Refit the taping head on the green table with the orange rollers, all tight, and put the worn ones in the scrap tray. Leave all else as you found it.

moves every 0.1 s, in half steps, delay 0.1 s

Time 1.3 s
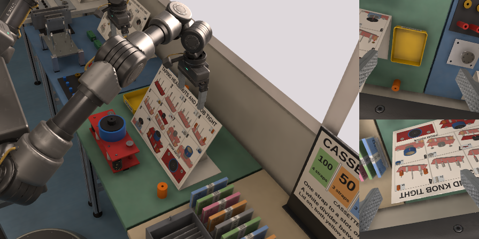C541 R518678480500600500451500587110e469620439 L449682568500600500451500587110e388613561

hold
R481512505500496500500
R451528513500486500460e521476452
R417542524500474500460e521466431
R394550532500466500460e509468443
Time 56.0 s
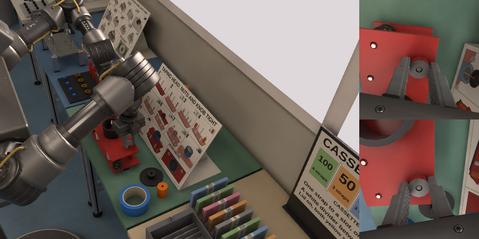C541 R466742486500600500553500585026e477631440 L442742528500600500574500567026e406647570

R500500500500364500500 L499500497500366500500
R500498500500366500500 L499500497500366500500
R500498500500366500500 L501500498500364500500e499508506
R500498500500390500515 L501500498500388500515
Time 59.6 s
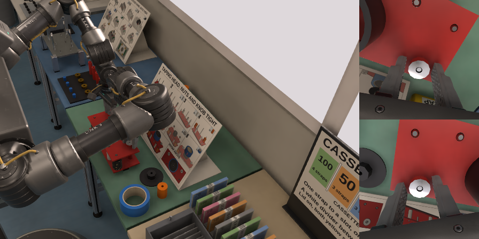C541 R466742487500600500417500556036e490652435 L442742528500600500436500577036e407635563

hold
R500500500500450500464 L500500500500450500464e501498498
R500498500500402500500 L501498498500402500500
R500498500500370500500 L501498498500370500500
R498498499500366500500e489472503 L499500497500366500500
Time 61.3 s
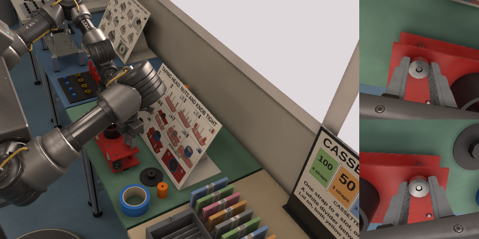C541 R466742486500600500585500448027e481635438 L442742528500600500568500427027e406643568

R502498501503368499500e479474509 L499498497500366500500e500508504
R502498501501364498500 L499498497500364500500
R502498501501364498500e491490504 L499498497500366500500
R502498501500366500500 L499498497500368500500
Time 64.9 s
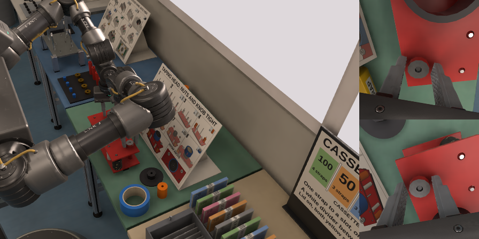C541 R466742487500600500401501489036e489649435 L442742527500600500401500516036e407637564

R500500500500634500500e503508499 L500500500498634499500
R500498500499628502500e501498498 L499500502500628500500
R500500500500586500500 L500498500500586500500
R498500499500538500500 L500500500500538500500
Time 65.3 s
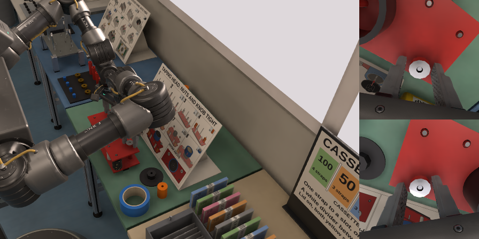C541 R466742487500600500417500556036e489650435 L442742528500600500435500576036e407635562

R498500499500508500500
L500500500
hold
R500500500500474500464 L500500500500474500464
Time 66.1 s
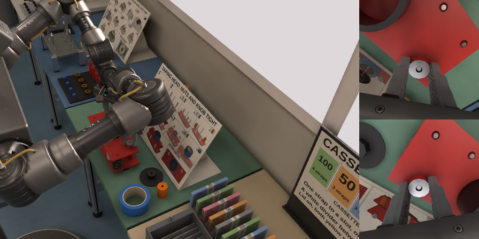C541 R466742487500600500400500498026e488647435 L442742528500600500403500525026e407636563

R501498498500366500500 L500498500500366500500
R501498498500366500500e486472504 L500498500500364500500
R501500498501366498500 L499498497500364500500
R501500498501364498500 L499498497500364500500e500508504
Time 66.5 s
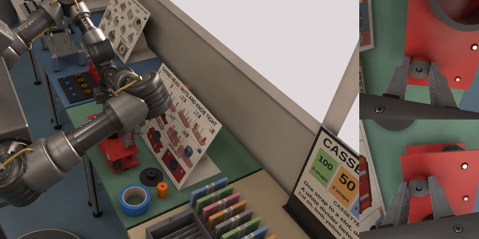C541 R466742487500600500448500415026e485642436 L442742528500600500427500431026e407639566

R503500499501364498500 L499498497500366500500
R503500499501366498500e483474506 L499498497500366500500
R503500499501366498500 L499498497500364500500
R503500499501366498500 L499498497500366500500e499508506
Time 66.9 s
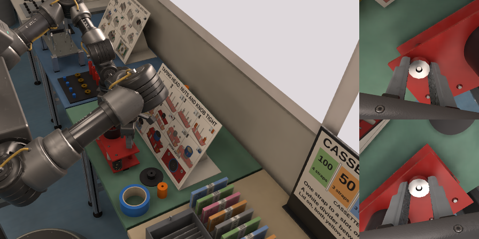C541 R466742487500600500523500403026e482637437 L442742528500600500496500400026e406641567

R503498499501364498500 L499498497500364500500
R503498499501366498500e476472509 L499498497500366500500
R503498499501366498500 L499498497500366500500
R502498501501364498500 L499498497500366500500e499508506
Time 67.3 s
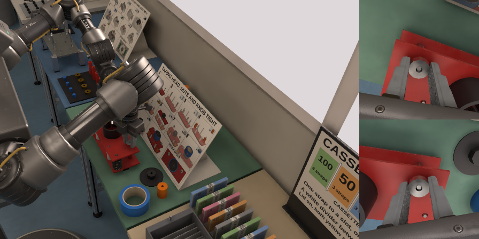C541 R466742486500600500590500456026e479633439 L442742528500600501575500434026e406644568

R502498501501364498500e495492501 L499498497500364500500
R502498501503364499500 L499498497500364500500
R502498501502364501500e505502496 L499498497498364499500e497510505
R502498501500364500500 L499498497498364499500
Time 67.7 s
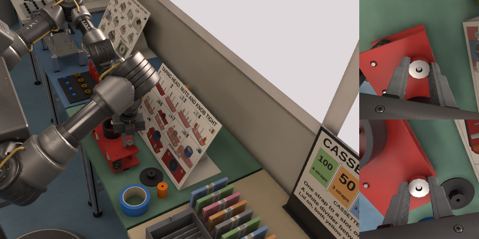C541 R466742486500600500590500544026e477631439 L442742528500600500598500518026e406646569

R502498501500366500500e504504498 L501498498500366500500
R500498500500366500500 L501498498500366500500
R500498500500366500500e504504498 L501498498500366500500e500510504
R500500500501366498500 L499498497500366500500
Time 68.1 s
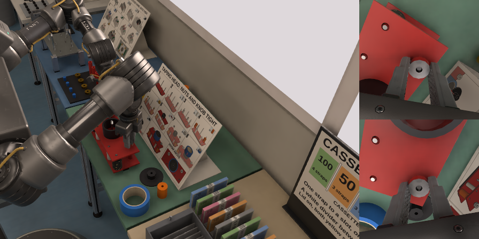C541 R466742487500600500522500598026e477631439 L442742528500600500548500588026e406648570

R500500500500366500500 L499500497500366500500e500508504
R500500500500390500515 L499498497500390500514
R500500500500434500510 L501498498500434500510
R501498498500500500500 L501498498500500500500
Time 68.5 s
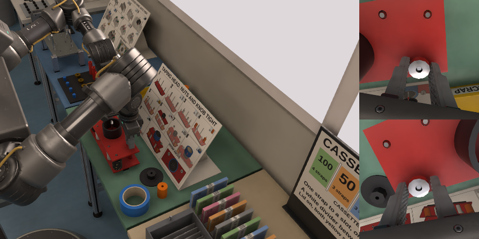C541 R466742487500600500453500588037e475629440 L442742528500600500479500598040e406649571

R500498500500566500500 L500500500500566500500
R500500500500610500500 L500500500500610500500e499488497
R500500500500628500500 L500500500500628500500
R498500499500632500500 L500500500500632500500
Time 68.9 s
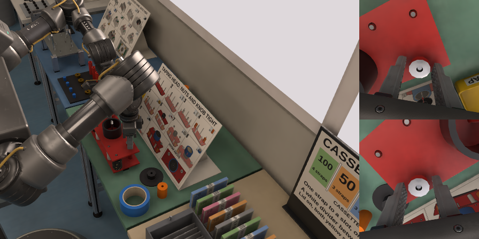C541 R466742487500600500509500600036e478632439 L442742528500600500536500593036e406648570

R498500499500632500500 L498500499500632500500e500490496
R498500499500632500500 L500498500500632500500
R500500500500632500500 L500498500500632500500e499482495
R500500500500630500500 L500500500500630500500
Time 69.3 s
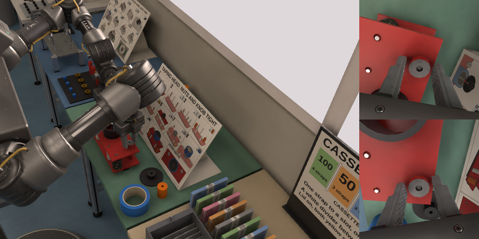C541 R466742487500600500582500557036e482637437 L442742528500600500594500533036e406646569

R500500500500630500500 L498500499500630500500
R500500500500630500500e515520495 L500500500500630500500e500488496
R500500500500632500500 L500500500500632500500
R500500500500632500500 L500500500500632500500
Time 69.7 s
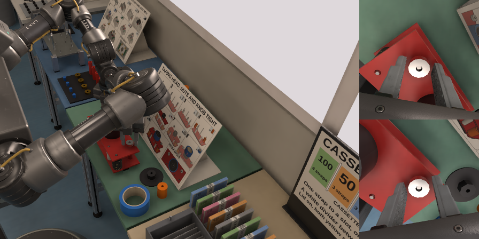C541 R466742487500600500593500464036e485642436 L442742528500600500580500440036e406644568

R500500500500630500500 L498500499500630500500e499486495
R501500498500630500500 L500498500500630500500
R501500498500630500500e508520498 L500498500500630500500
R500500500500632500500 L500500500500632500500
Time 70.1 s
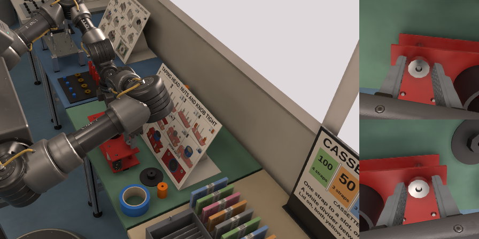C541 R466742486500600501543501410036e488647435 L442742528500600500517500402036e406641567

R500500500500632500500 L500500500500632500500e500484493
R498500499499632502500 L500500500500632500500
R500500500499630502500e499500502 L500498500500632500500
R500500500500630500500 L499500497499630502500
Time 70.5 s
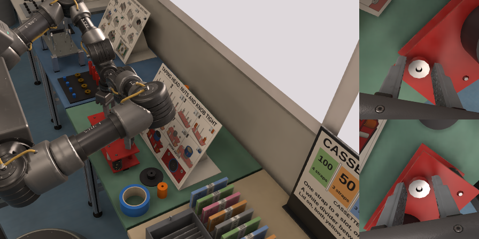C541 R466742487500600500449500414036e489650434 L442742528500600500428500431036e407639565

R500498500500632500500e499498502 L498500499499630502500
R498500499500630500500e496494502 L500500500500630500500
R500500500500630500500 L500498500498630499500
R498500499500630500500e502508501 L500500500500632500500e499484490
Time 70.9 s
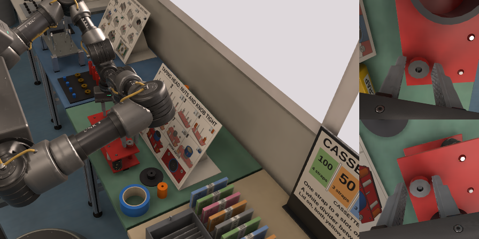C541 R466742487501600500404501472036e489649435 L442742528500600500400500499036e407637564

R500498500502632501500e501500498 L499500502500632500500
R500500500500606500500 L500500500500606500500
R500500500499558502500 L501498498500558500500
R498500499499520502500e501500498
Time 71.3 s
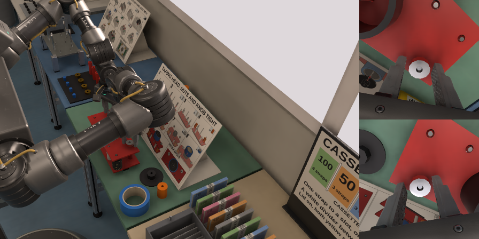C541 R466742487500600500408500540036e489650435 L442742528500600500422500563036e407635563

hold
R500500500
R500500500500492500464 L498500499500492500464
R500500500500452500500 L498500499500452500500
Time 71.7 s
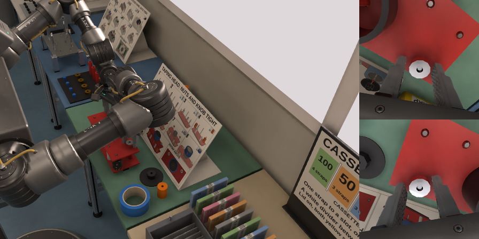C541 R466742487500600500408500540035e489649435 L442742528500600500422500562036e407635563

R500500500500406500500e492480502 L500500500500408500500
R501500498501376498500 L500500500500378500500
R501500498501368498500 L500500500500372500500e498510508
R503500499501368498500 L500500500500370500500
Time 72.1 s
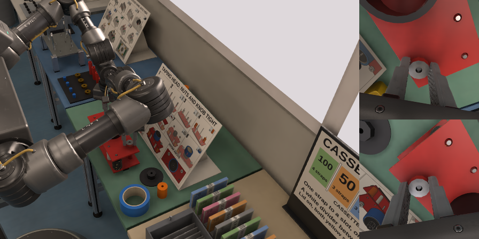C541 R466742487500600501404500471027e488646435 L442742527500600500400500498026e407637564

R503500499499368497500e484472507 L499500502500370500500
R503500499499370497500 L499500502500372500500
R503500499501368498500 L497500501500370500500e498508508
R503500499501370498500 L497500501500372500500
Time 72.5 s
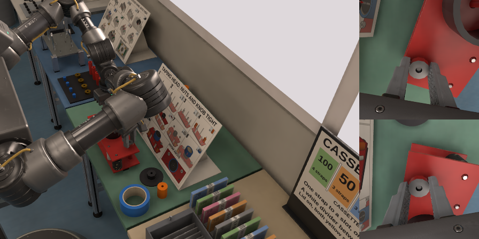C541 R466742487499600500461500408027e485641436 L443742528500600500436500423026e407639566

R503500499501370498500e482472508 L498500499500372500500
R503500499501368498500 L498500499500370500500
R503500499501370498500 L498500499500372500500
R503500499501368498500 L497500498500370500500e498506503
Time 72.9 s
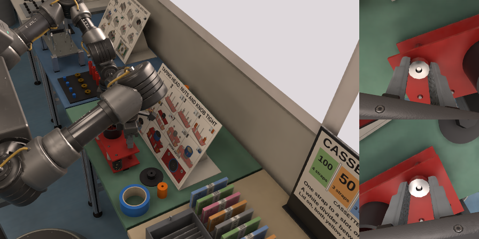C541 R466741487499600500554500416027e482636438 L443742528500600500526500404026e406642567

R502500501503370499500 L497500498500372500500
R502500501503370499500e478472506 L498500496500370500500
R502500501503370499500 L498500496499372502500
R502500501503368499500e489486503 L498500496499370502500
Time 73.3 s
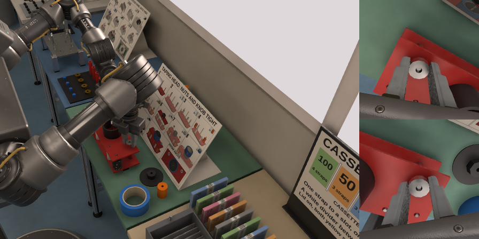C541 R466741486500600500599500487027e478632439 L442742528500600500590500457026e406643568

R502500501503368499500e497496501 L499500495499370502500
R500500500502370501500e501500498 L499500495499372502500
R500500500500370500500e504502498 L500500496500372500500
R500500500500368500500 L500500496498372499500
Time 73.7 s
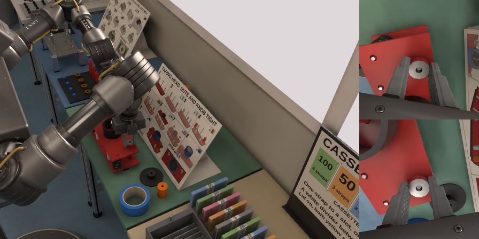C541 R466741487500600500581500559027e477631439 L442742528500600501596500529026e406646569

R500500500501368498500e503502499 L500500496498370499500
R500498500501368498500 L500500496498370499500
R500498500500370500500 L502498497500372500500e501506503
R500500500500370500500 L502498497500372500500
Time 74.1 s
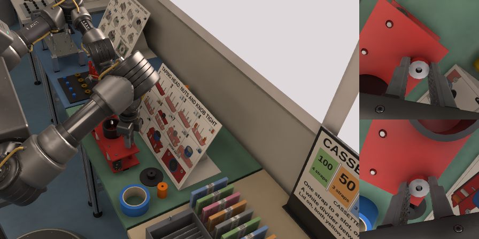C541 R466741487500600500496500600027e476630440 L442741528499600500530500595026e406648570

R500500500500378500500 L501498498498378499500
R501498498500418500500 L501500498498418499500
R500500500500462500500 L501500498500464500500
hold
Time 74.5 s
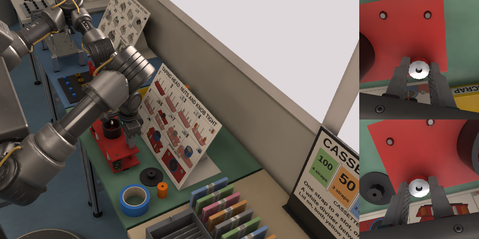C541 R466741487500600500451500587027e474628441 L442741528500600500484500599026e406650571

hold
hold
R500496500 L503496499
R501492498 L503492499e496486500
R501488498 L501488498
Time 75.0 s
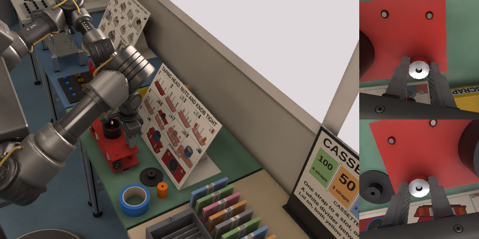C541 R466741487500600500451500587027e474627440 L442741528499600500484500599026e406649570

R501488498 L501488498
R500492500
hold
hold
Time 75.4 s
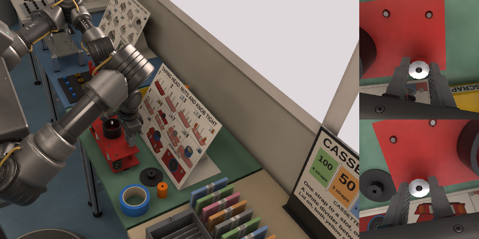C541 R466739487500600501451500587027e474626440 L442740528499600500484500599026e406647570

hold
R504478493500512500500 L504476500498514499500
R507462483500526500500 L511458504498532499500
R516472461500552500500 L530468515500560500500
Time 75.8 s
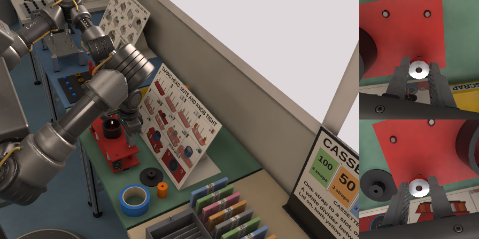C541 R467735485500600501461500592027e474624437 L444735528500600499497501600026e404645570

R520502438500574500500 L544500523502582501500
R525530424499594502500e564536440 L554528531500600500500e521510487
R521546422499604502500 L550540533500608500500e517510491
R502552425499610502500 L535546539501610498500e512514495
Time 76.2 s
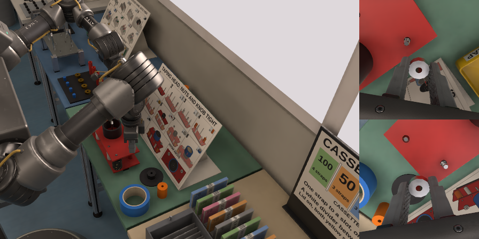C541 R471741471499600500522500598027e484629427 L453740534499600500559501581026e407646568

R481550429500610500500 L518546540501612498500e505516503
R458548437498612499500 L499544546499612497500e493516512
R447550444500610500500 L487542548498614499500e485512519
R444554452500602500500e525562509 L478544547500610500500e481512521
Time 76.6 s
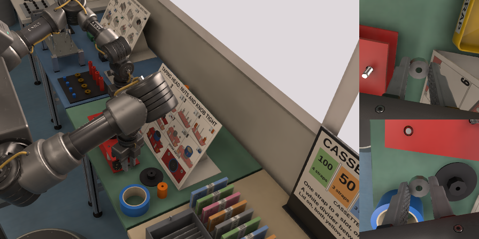C541 R463751459500600500581500558027e490636424 L453748543500600499598501520026e407649569

R452556459500590500500e526572510 L475546543501604498500
R468554472499570502500 L478546534501590498500e481532526
R481550485500550500500 L483544525500578500500e488536521
R492540493500526500500 L489542519500560500500
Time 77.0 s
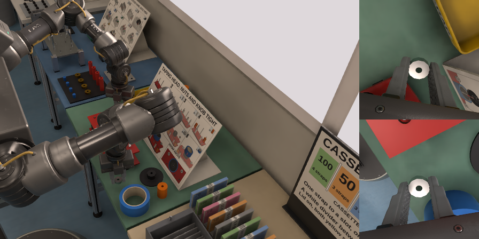C541 R457761454500600500598500519027e494649426 L449757549500600500593500463026e404654574

R498528499500510500500 L494540510500544500500e499532509
R501516498 L497534505500524500500e500536507
L500526500e501534505
L500514500
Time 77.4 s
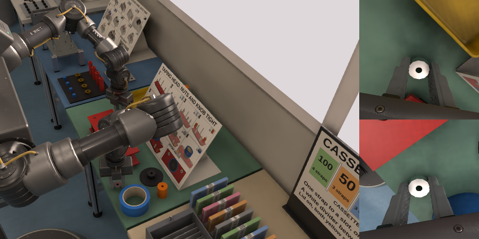C541 R457764454500600500599500517027e494653427 L449764550499600500586500449026e404660575

hold
hold
hold
R500500500500500500515 L500500500500500500516
hold
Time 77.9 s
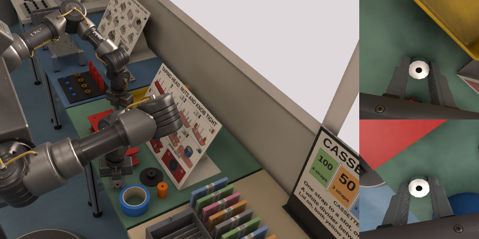C541 R457764454500600500599500517031e494653427 L449764550500600500586500449026e404661575

hold
hold
hold
hold
R500488500500504500500 L499482497500502500500
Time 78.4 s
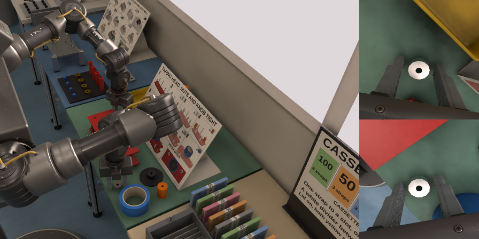C541 R457764454500600500599500517042e494653427 L449764550500600500586500449042e404661575

R498470499500510500500 L499448495500504500500
R498456499500532500500 L500410484500512500540
R498456499500564500500 L498382467500520500540
R500460500500590500500e493462489 L498370448500528500540
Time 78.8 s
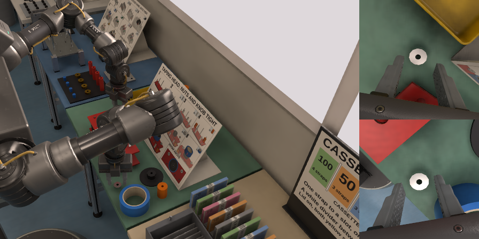C541 R457756454500600500599500488042e493647425 L449746546500600500581500442059e402651575

R501464498500604500500e493464489 L499368433500534500540
R503466499500610500500e490464490 L500386412500536500500
R500468500500614500500e493468489 L498414391501538503500
R500468500500612500500e493470489 L497450372501536503500
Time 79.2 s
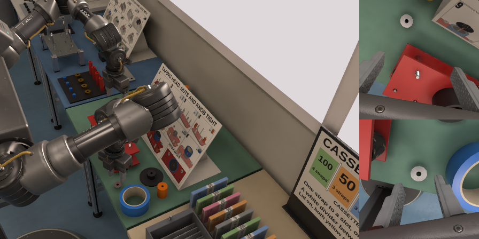C541 R457749454500600500566500425042e492640423 L448726529500600500565500424092e403635567

R500470500500614500500e493470489 L497478360499534502500
R503470499500612500500e491470488 L497496372500528500500
R500470500499612502500e491472488 L497502397500522500500
R499468502500612500500e491470488 L498500432497514501500
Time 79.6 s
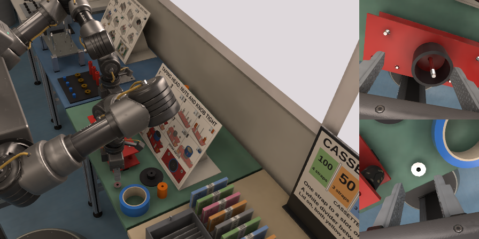C541 R458744454500600501507501400042e490634420 L448725508500600501552501415092e413631553

R499468502500614500500e489470487 L499500465497506501500
R500468500500610500500e490472485
R500466500499608502500e489468482
R500468500499596502500e488470484
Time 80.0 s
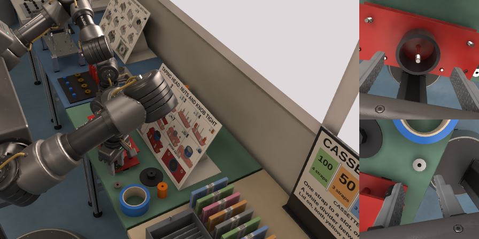C541 R458737454500600500432500427042e488629418 L448725503500600500550500413092e415631550

R500472500500578500500e489474487
R498482499500552500500e493484492
R500490500
R500498500
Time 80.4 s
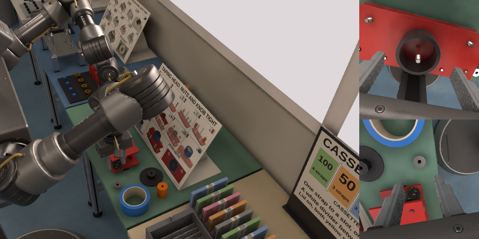C541 R457734454500600500413500451042e487625416 L448725503500600500550500413092e415631550

R500500500500500500500
hold
hold
R500500500 L497518501
L497534501
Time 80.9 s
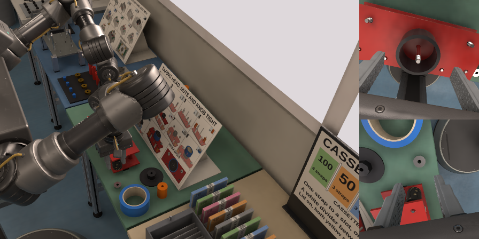C541 R458734454500600500413500451042e487625416 L448725503500600500550500413092e416632550

L497538501
L500530500e511514497
L500524500
L498522499
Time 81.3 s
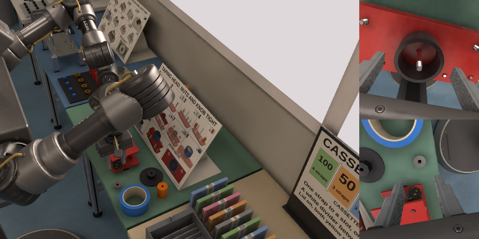C541 R458734454500600500413500451042e487625416 L448732504500600500550500413092e418636550

L498524499
L500528500
L500534500
L500534500500500500460
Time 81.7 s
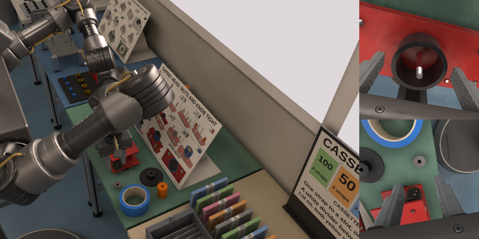C541 R458734454500600500413500451042e487625416 L448737504500600500550500413092e420640551

L498524499500500500460
L500508500501500498460
L498500499501500498460
L500500500500502500490
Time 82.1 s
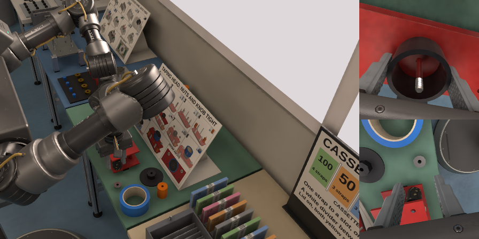C541 R458734454500600500413500451042e487625416 L447740504500600500550500413073e421642551

L500500500500502500490
L500500500500500500490
hold
hold
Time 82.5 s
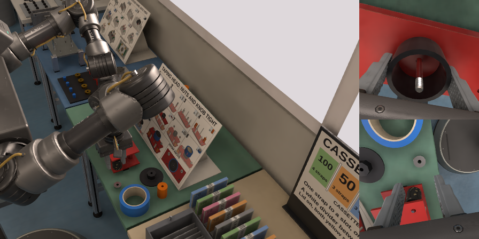C541 R458734454500600500413500451042e487625416 L447741504500600500549500413073e421642551

hold
hold
L500474500
L498446499
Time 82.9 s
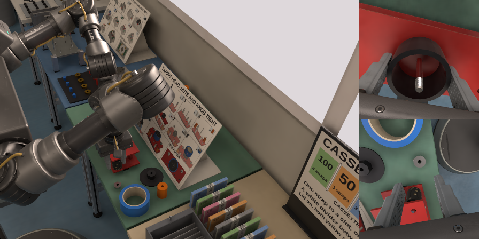C541 R458734454500600500413500451042e487625416 L447738504500600500550500413073e421641551

L498422499
L498416499
L497414501500496500500e465438496
L490416506500490500500e461442500
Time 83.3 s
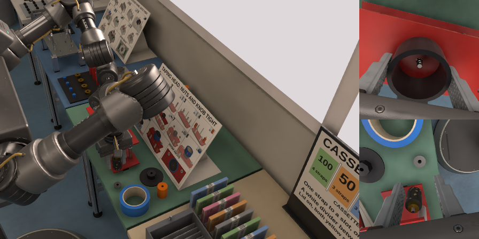C541 R458734454500600500413500451042e487625416 L447725504500600500550500413073e415631551

L468430523500478500500e448452523
L445450544500466500500e436470547
L426476564500454500500e426486564
R497500505500500500497 L422494575500448500500e423500571
